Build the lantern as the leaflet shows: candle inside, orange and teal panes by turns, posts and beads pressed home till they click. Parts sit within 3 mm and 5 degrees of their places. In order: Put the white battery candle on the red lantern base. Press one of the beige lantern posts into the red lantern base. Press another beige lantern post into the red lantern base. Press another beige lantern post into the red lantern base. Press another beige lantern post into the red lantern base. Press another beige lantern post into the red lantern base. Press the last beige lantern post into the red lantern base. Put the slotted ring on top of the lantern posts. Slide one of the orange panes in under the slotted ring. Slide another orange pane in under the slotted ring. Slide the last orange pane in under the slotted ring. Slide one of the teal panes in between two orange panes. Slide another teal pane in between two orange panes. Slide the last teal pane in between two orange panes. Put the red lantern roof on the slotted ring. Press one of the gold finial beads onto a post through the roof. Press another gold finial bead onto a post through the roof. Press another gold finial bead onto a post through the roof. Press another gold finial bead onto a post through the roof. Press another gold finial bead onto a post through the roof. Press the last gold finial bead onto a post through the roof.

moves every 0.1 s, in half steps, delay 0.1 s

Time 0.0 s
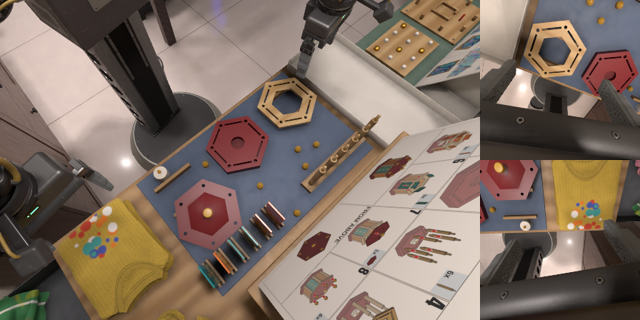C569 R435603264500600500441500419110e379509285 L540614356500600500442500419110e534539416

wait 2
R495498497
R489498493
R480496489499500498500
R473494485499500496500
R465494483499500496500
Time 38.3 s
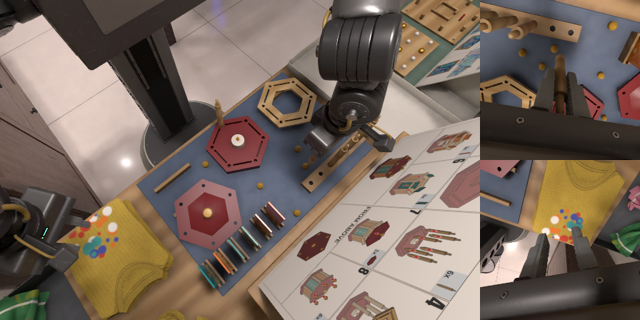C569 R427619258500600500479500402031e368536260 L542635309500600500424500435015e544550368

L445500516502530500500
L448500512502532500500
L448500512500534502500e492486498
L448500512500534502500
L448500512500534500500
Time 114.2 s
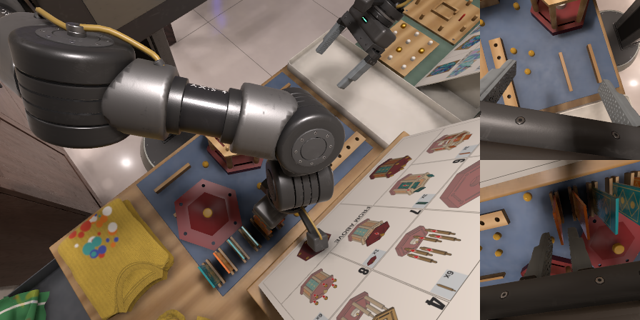C569 R518638274500600500427500432022e460554290 L550621355450583475473512595110e574555435

R500502500
hold
hold
R500506500
R500512500
R500518500
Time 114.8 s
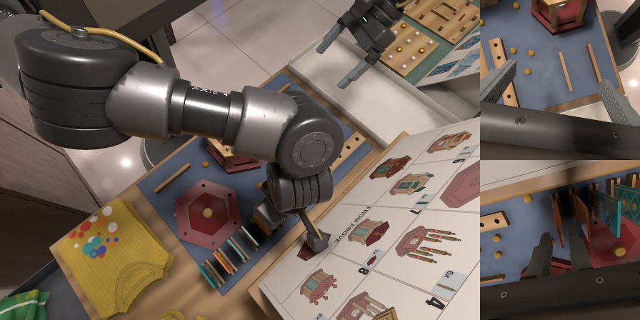C569 R518640274500600500427500432022e460555290 L550621355450583475473512595110e574555435

R498520500
R498518501
R500512500
hold
hold
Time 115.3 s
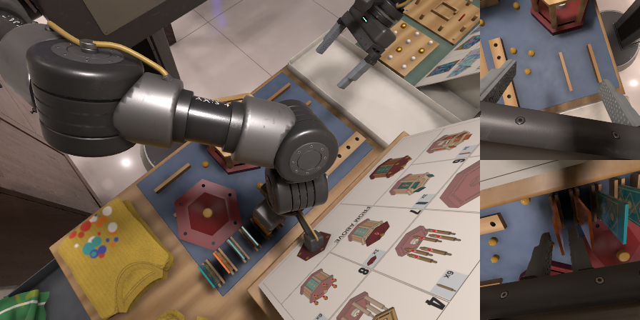C569 R518644274500600500427500432022e460558289 L550621355450583475473512595110e574555435

hold
R500500500500500500478
hold
hold
hold
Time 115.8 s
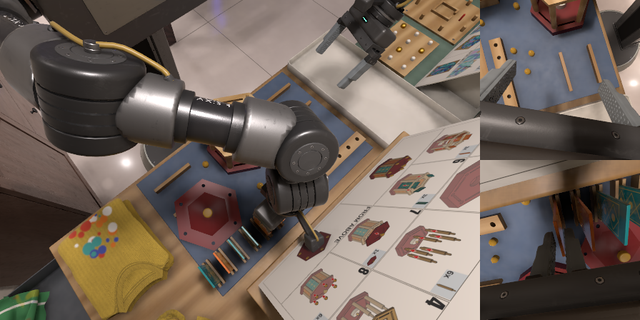C569 R519644274500600500427500432003e460558289 L550621355450583475473512595110e574555435

hold
hold
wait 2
R498498500500500500500
hold
R500492500
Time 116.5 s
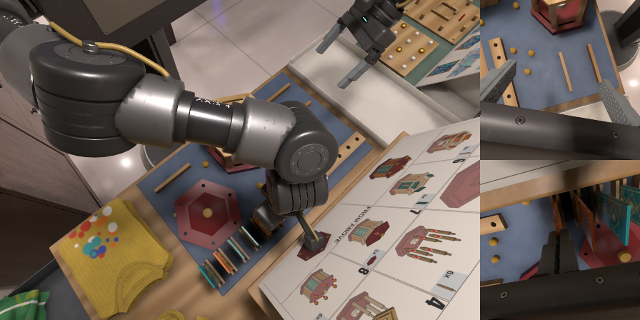C569 R519644274500600501427500432003e460558289 L550621355450583475473512595110e574555435

R500482502
R501466502
R502454500
R498438501
R493426504
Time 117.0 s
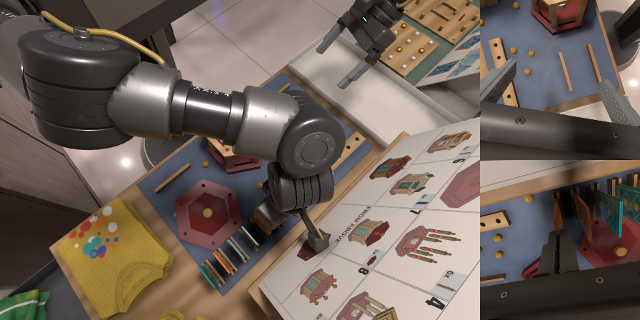C569 R519636274500600500427500432003e459552291 L550621355450583475473512595110e574555435

R487418511500496500500e481436504
R481416518500490500500
R476416523500488500500
R473420526502486500500e465428508
R471424528501486502500
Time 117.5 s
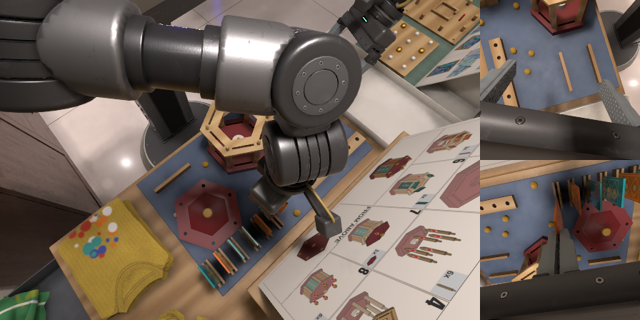C569 R515614279501600500432500427003e452534291 L550621355450583475473512595110e574555435

R470430530500486502500
R474450531500478500500
R477474534502470500500
R480492532502466500500
R482498531500464500500
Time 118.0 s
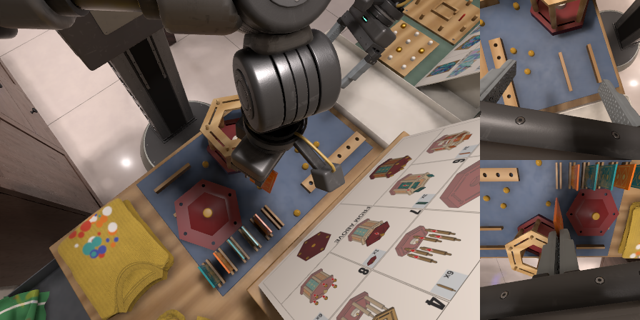C569 R508601286500600500446500416003e446524292 L550621355450583475473512595110e574555435

R482500533500462500500e482480498
R482500533500462500500
R479500534502464500500
R479500534502464500500
R480500532500464500500
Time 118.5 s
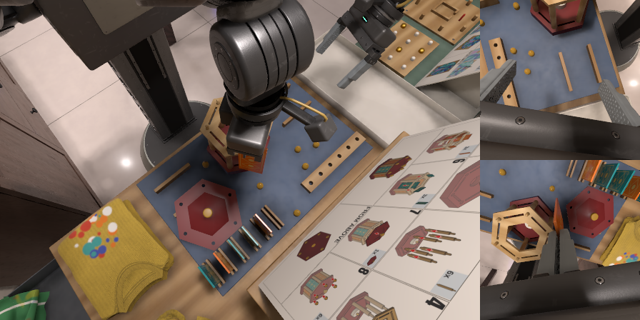C569 R503601295500600500478500403003e441520291 L550621355450583475473512595110e574555435

R480500532500464500500
R479498534500462500500
R479498534500462500500
R480498532500464500500
R480498532502464500500
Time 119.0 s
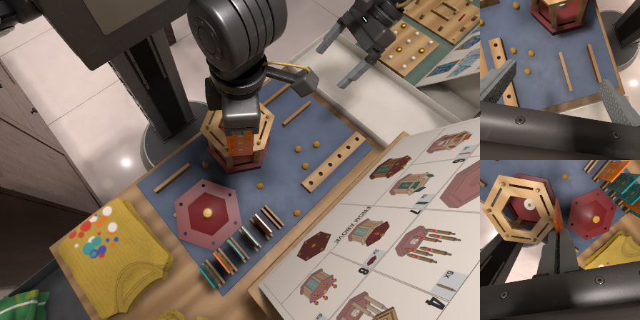C569 R497601305500600500516500401003e437516290 L550621355450583475473512595110e574555435

R480498532502462500500
R480500530500462502500
R480500532500464500500
R481500535500464500500
R479500534500464500500
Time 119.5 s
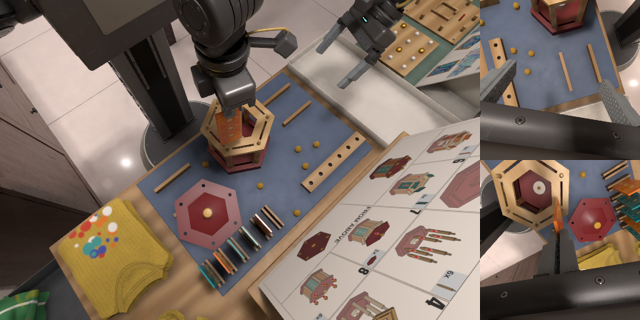C569 R492601313500600500548500412003e435513291 L550621355450583475473512595110e574555435

R480500532500464500500
R480500532502462500500
R482500533502462500500
R482498533500464500500e495486513
R480498532500464500500
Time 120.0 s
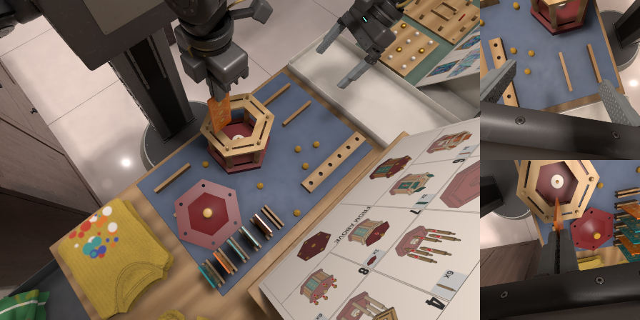C569 R487601322500600500575500434003e434511293 L550621355450583475473512595110e574555435

R480498532500464500500
R480498530500464500500
R483500529500468502500
R484502525501472502500
R487510520502478500500
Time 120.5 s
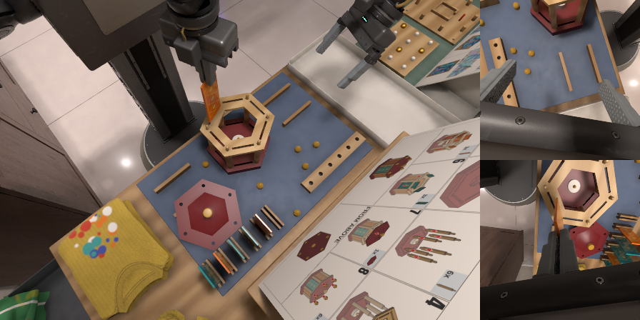C569 R482601330499600500592500461003e433509296 L550621355450583475473512595110e574555435

R491520512500486500500
R494526507500494500500
R497526503
R500520502
R500512500
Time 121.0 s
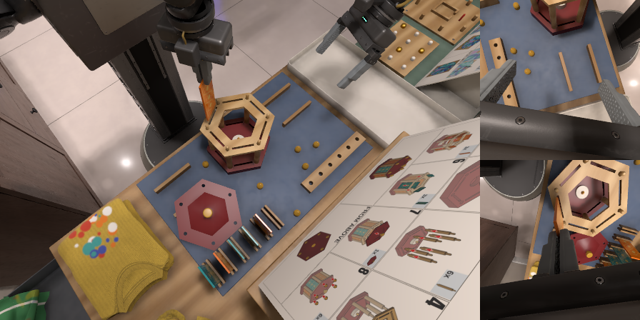C569 R481606333499600500595501470003e436512295 L550621355450583475473512595110e574555435

hold
hold
hold
R500502500
R500506500499500498500
R500506500e501496504
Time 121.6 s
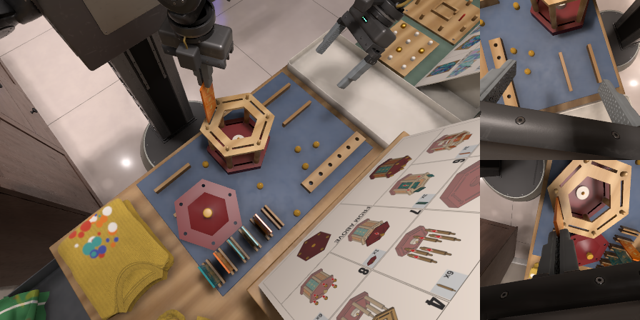C569 R481608333500600500595500469003e437512294 L550621355450583475473512595110e574555435

R500504502
hold
R500502500
hold
hold
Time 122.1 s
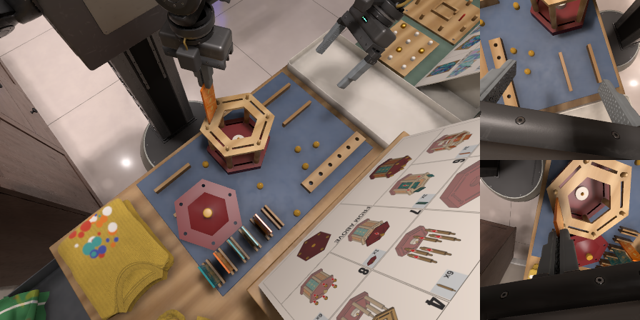C569 R481609333500600500595499470003e437512295 L550621355450583475473512595110e574555435

hold
R498500500
R498502500
R500504498
R500504500
R500504500
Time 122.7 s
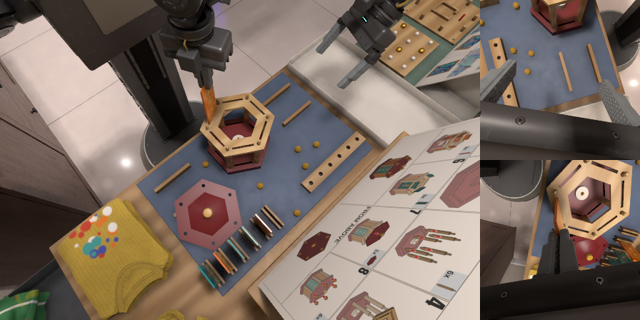C569 R481610333500600500595500470003e437513295 L550621355450583475473512595110e574555435

R500504500
R500504502
hold
hold
hold
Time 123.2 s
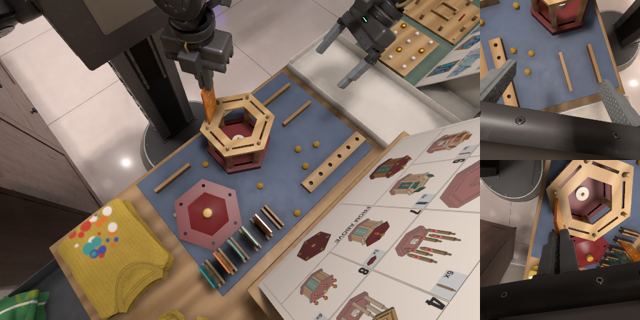C569 R481611333500600500595499470003e438513295 L550621355450583475473512595110e574555435

R498504500
R498508500
R500514500
R500520500
R500530500
R500536500
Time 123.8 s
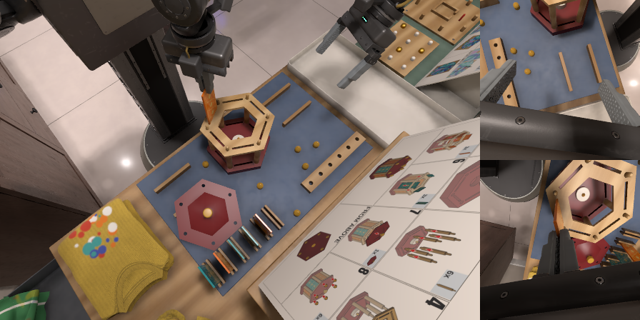C569 R481614333500600500595499470003e441516294 L550621355450583475473512595110e574555435

R500536500
R498536500
R500536502
R500536502
R500536500e518520500
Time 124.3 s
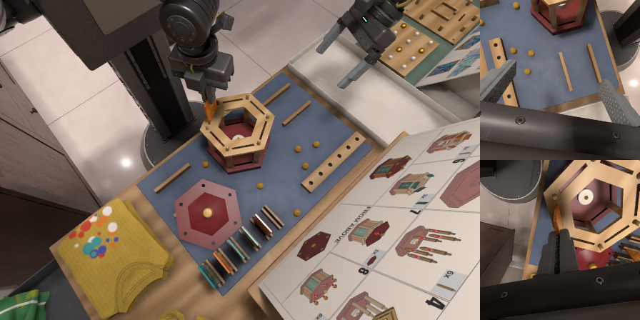C569 R481623333500600500595500470003e445522293 L550621355450583475473512595110e574555435

R500536500
R500534500
R500532500
R500528498
R498524500
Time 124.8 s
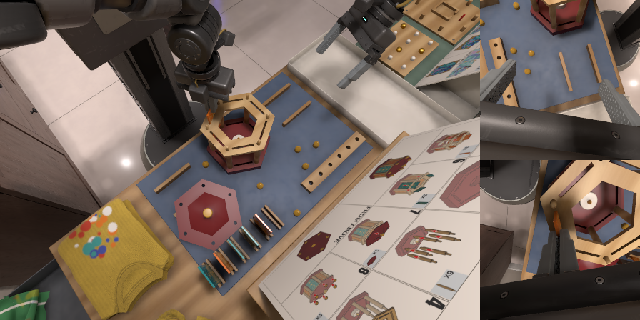C569 R481634333500600500595500470003e450529292 L550621355450583475473512595110e574555435

R498518500
R498516500
R500510500
R500506500
hold
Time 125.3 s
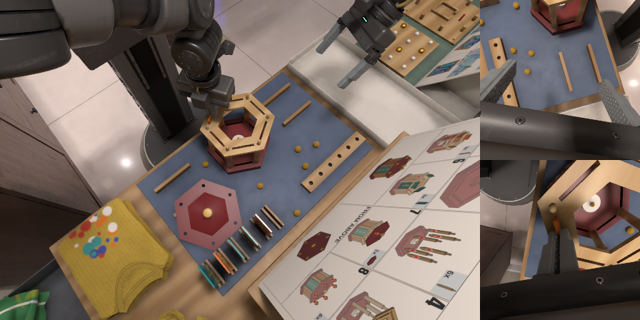C569 R481638333500600500595499470003e452532292 L550621355450583475473512595110e574555435

hold
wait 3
R500502500
R500504500
R500506500
R500506500
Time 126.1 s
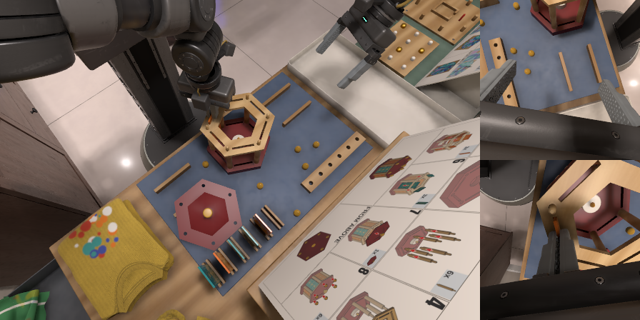C569 R481639333500600500595500470003e452533292 L550621355450583475473512595110e574555435

hold
hold
R500500500500500500519
hold
hold
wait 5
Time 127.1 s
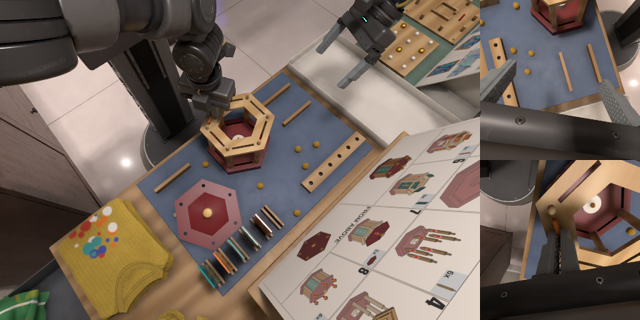C569 R481639333500600500595500470018e452533292 L550621355450583475473512595110e574555435

hold
hold
R498492500
R498482500
R499468498
R499458496e478464505
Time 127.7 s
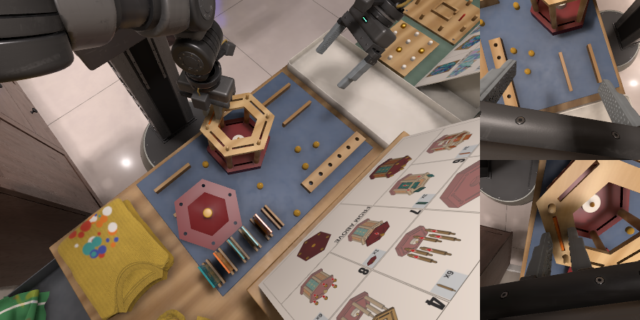C569 R481637333500600500595500470022e451532291 L550621355450583475473512595110e574555435

R504458491500508500500
R506466485500518500500
R510482476500528500500
R514494466500536500500
R515498464500538500500
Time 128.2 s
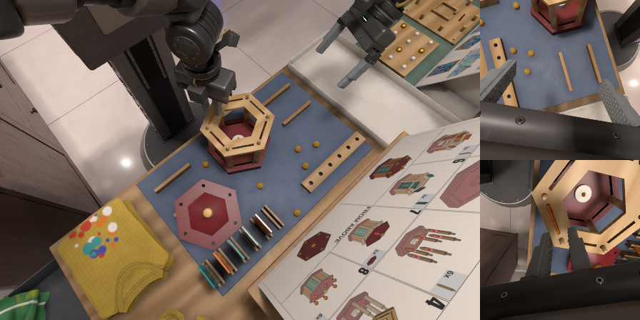C569 R482628329500600499589499455022e446526290 L550621355450583475473512595110e574555435

R515498464500538500500
R514500466500538500500
R514502466500536500500
R515502464500536500500e492504490
R515500463500538500500
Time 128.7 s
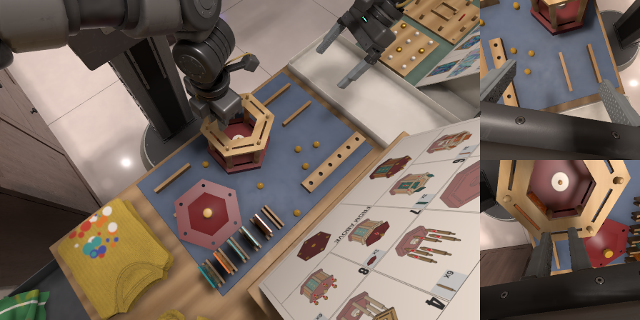C569 R486628319500600500568500427022e443528286 L550621355450583475473512595110e574555435

R513500464500538500500
R512500466500536500500
R513500464500536500500
R512500466500538500500
R512500466498538500500
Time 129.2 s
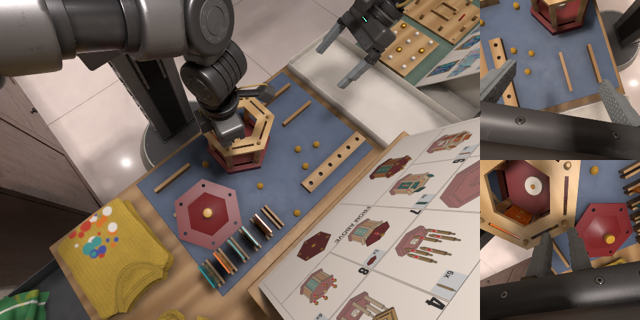C569 R490629309500600500539500408022e441531282 L550621355450583475473512595110e574555435

R512500466498538500500
R512500466500538500500
R512500466500538500500e496506493
R513500464500536500500
R513500464500536500500
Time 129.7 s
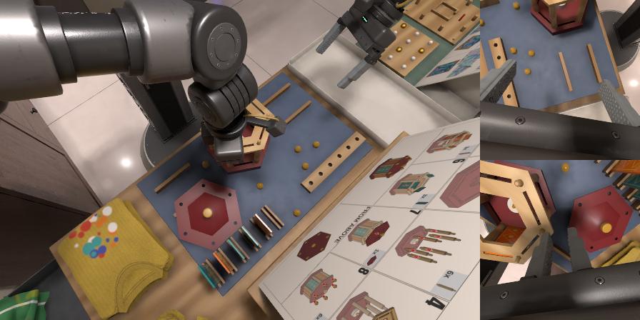C569 R493629301499600500508500400022e441533280 L550621355450583475473512595110e574555435

R512500466500538500500
R514500466500538500500
R514500466498538500500
R514500466498536500500
R514500466500536500500e502506499
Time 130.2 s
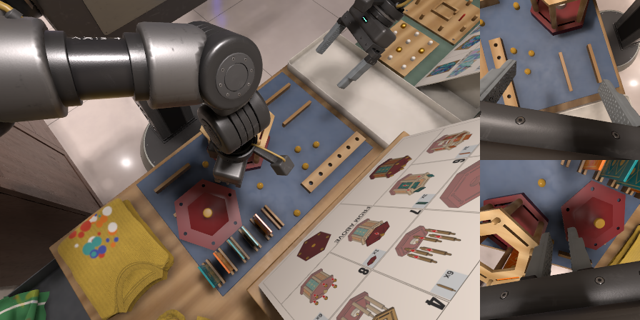C569 R497629291499600500470500405022e441537278 L550621355450583475473512595110e574555435

R514500466500536500500
R514500466500536500500
R514498466500538500500
R515498464499538498500
R518502461498536500500
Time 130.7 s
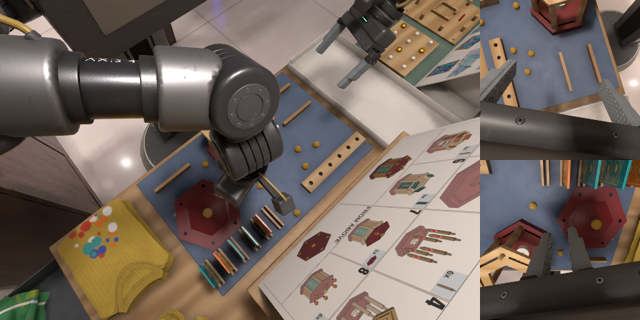C569 R501628282499600501439500421022e443540278 L550621355450583475473512595110e574555435

R528506453500526500500
R539514450500514500500
R537524456
R533534465
R520542478
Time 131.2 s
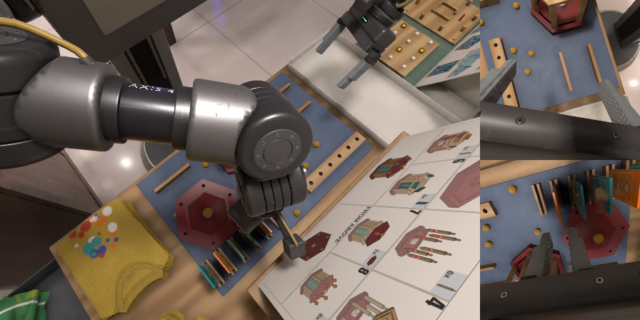C569 R509632270499600501427500432022e452548283 L550621355450583475473512595110e574555435

R507544489
R501538496
R500532498
R500522500
R500516500
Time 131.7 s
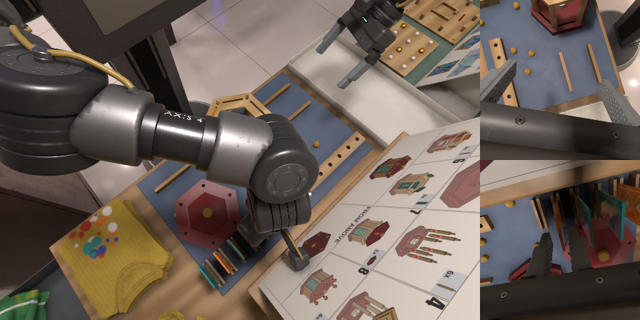C569 R511642268500600500427500432022e454555282 L550621355450583475473512595110e574555435

hold
R500502500
hold
hold
R500498500500500500478
hold
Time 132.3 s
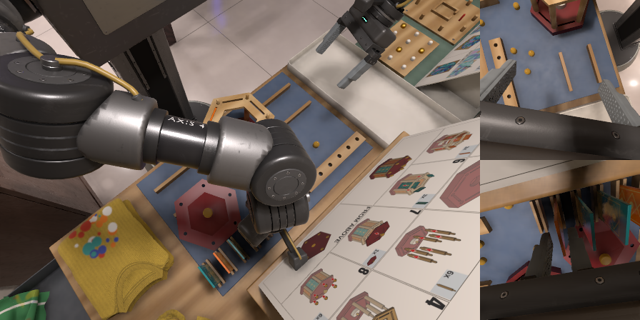C569 R511644268500600500427500432022e454555282 L550621355450583475473512595110e574555435

hold
hold
hold
hold
R500492500
R500482500
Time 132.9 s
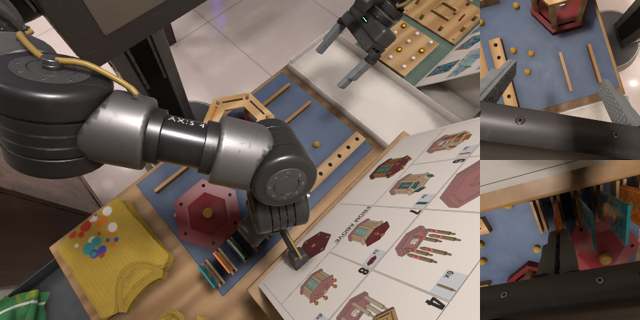C569 R512643268500600500427500432003e454555282 L550621355450583475473512595110e574555435

R498466500
R498452501
R497434503
R494422507
R487416513500494500500
